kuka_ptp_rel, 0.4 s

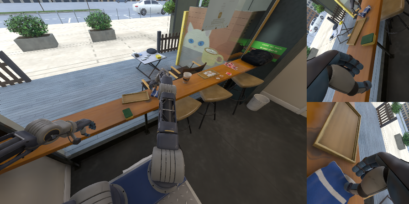R joints 34 75 8 32 26 62 -90, 848 -425 65, 3 -12 -99, 70 71 -7, 26, tips 13 20 105, 18 59 106, 4 59 105, -11 59 102. L joints 89 53 101 140 116 -32 -169, 540 132 197, 0 0 -100, -75 67 0, 28, tips 12 -19 104, 18 -60 105, 3 -59 105, -10 -60 102. Torso joints 620. Head -28 46. Camera 134 -39 713, 61 -33 -72, -48 -88 0

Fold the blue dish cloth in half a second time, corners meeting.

R: PTP_REL {A1 5.36, A2 -1.44, A3 1.81, A4 -1.01, A5 1.59, A6 6.90, A7 -0.71}
R: GRIP(26.9)
L: PTP_REL {A1 -0.05, A2 -0.01, A3 -0.04, A4 -0.01, A5 -0.02, A6 0.02, A7 0.02}
L: GRIP(28.0)
